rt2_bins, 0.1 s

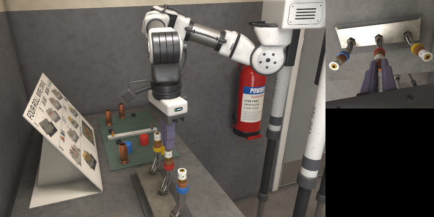R 556 321 180, -1 0 -100, 46 -89 0, 8. Base. Camera 534 868 494, 5 -92 -38, -100 -5 -3

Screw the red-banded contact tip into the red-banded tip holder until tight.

0 128 128 128 129 128 86 243 128 128 128
